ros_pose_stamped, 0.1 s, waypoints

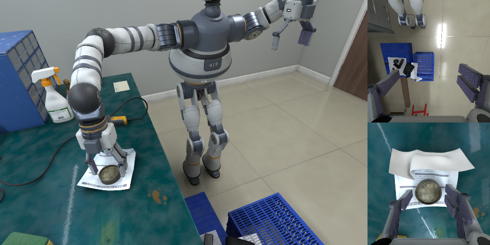R 458 -528 33, 5 -2 -100, 33 94 0, 74. L 342 167 259, 0 0 -100, 0 100 0, 120. Camera 909 -444 480, -76 26 -59, 35 94 -4
right_pose: {position: {x: 0.4584, y: -0.5280, z: 0.0329}, orientation: {x: 0.167, y: 0.986, z: -0.006, w: 0.024}}
right_gripper: {position: 0.0738}
left_pose: {position: {x: 0.3425, y: 0.1672, z: 0.2593}, orientation: {x: 0.001, y: 1.000, z: 0.001, w: 0.002}}
left_gripper: {position: 0.1200}

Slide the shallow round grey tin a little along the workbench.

right_pose: {position: {x: 0.4585, y: -0.5281, z: 0.0234}, orientation: {x: 0.161, y: 0.987, z: -0.007, w: 0.023}}
left_pose: {position: {x: 0.3432, y: 0.1670, z: 0.2583}, orientation: {x: 0.000, y: 1.000, z: 0.000, w: 0.000}}
